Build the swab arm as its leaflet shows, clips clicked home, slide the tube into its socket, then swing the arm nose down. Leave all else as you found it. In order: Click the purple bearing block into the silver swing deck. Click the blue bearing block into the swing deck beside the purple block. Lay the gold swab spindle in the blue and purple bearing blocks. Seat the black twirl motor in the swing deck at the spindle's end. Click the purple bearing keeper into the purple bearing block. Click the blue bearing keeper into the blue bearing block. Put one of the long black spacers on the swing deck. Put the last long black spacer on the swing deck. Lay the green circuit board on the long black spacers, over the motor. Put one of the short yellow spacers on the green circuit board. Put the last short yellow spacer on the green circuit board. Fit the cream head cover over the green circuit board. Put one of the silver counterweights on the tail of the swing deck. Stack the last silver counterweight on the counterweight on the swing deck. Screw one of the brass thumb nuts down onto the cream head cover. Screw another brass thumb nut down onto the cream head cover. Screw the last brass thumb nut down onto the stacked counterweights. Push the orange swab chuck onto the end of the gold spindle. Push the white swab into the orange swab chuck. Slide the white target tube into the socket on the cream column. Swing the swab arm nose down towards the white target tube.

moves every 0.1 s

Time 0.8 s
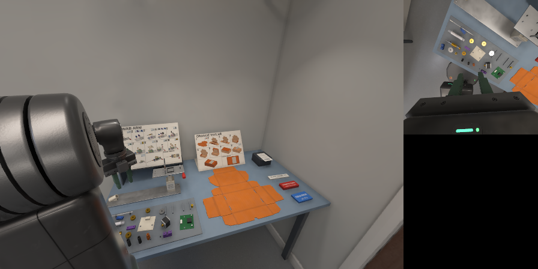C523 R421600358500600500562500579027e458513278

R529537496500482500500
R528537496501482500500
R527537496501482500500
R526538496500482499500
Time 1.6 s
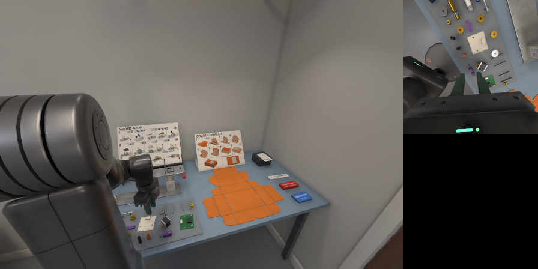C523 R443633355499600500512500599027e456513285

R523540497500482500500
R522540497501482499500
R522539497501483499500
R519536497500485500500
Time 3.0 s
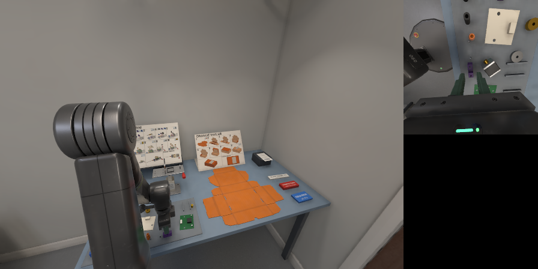C523 R457661353500600500474500597027e451520311

R500506499
R500513499
R500517499
R499516499
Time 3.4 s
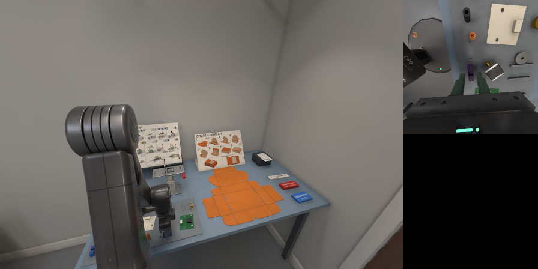C523 R457666352500600500474500597027e450522316

R499514499
R500512500
R500509500
R500506500
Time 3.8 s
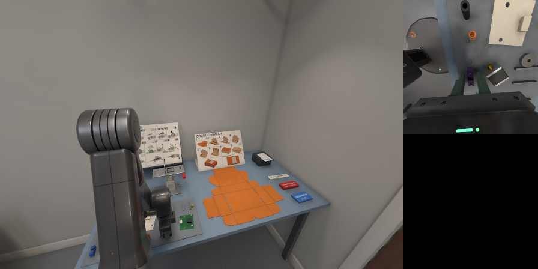C523 R456671353500600500474500597027e448525322

R500503499
hold
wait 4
R500499499
hold
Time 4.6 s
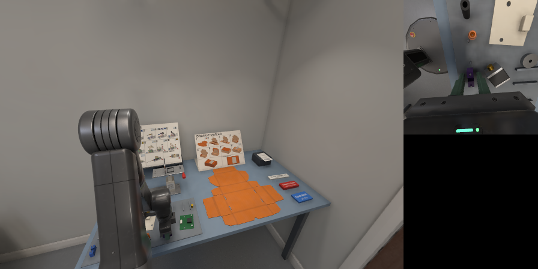C523 R457672353500600500474500597027e448526323

hold
hold
R500500499501500500473
hold
hold
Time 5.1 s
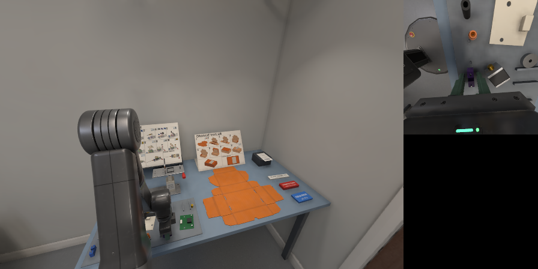C523 R457672352500600501474499597027e448526323

hold
hold
hold
hold
hold
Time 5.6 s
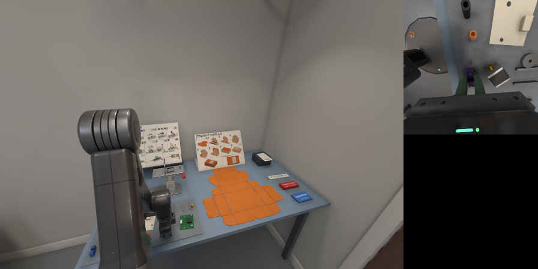C523 R457672352500600501474499597014e448526323

R500492499
R500483500500502500500
R499473502500506500500
R498467506500510500500
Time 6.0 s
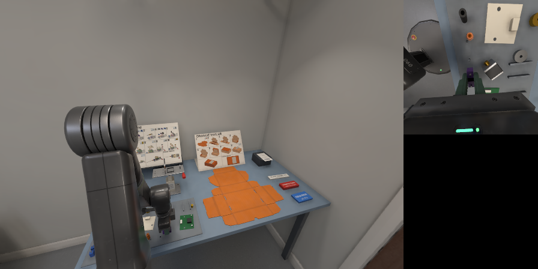C523 R456663353500600501480499598014e450522316

R496464511500515500500
R495464515499518500500
R494466519499519500500
R494467522500519500500
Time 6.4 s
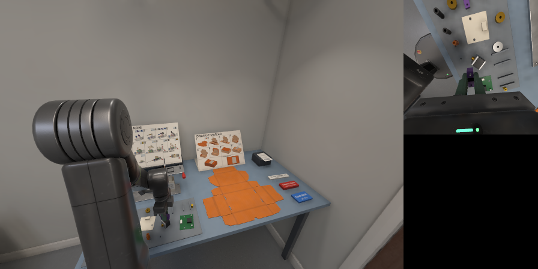C523 R454649360500600500506500600014e453517304

R494469524500519500500
R493470525500519500500
R492471527500519500500
R492472528500519500500
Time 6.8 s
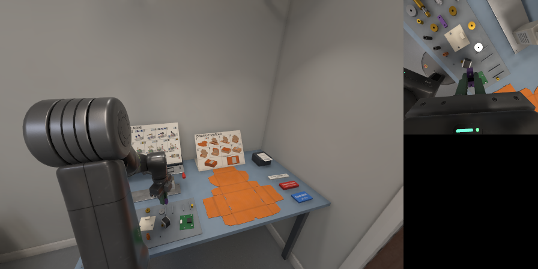C523 R451636372500600500534500594014e453516301

R492473528500519500500
R492474529500519500500
R492475530500519500500
R491476530500519500500
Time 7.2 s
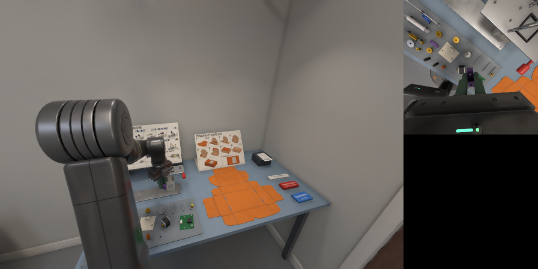C523 R448625384500600500559500581014e453518305

R491477531500519500500
R491478532501519500500
R491479532501519500500
R491480532500519500500
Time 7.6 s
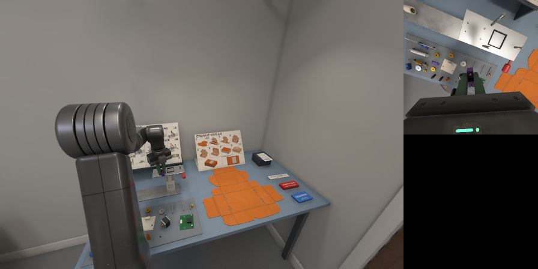C523 R444615398500600500579500561014e451520312

R490482534500519500500
R490484535500519500500
R490487535501518500500
R491493535501518500500
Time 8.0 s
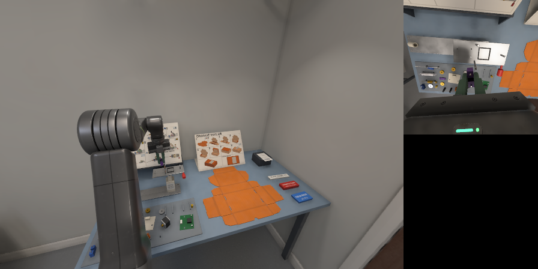C523 R440609414500600500593500537014e448526323

R492510529501514501500
R494528521500510501500
R497535510
R499533502
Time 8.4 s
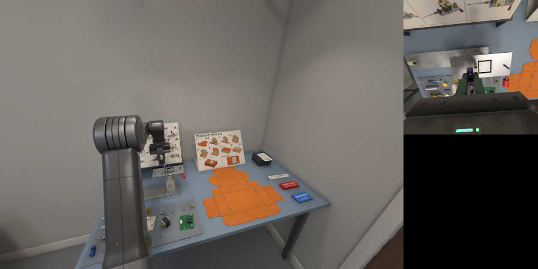C523 R438621421500600499597500525014e445532333

R500526498501500500500
R500518498
R500509498
hold
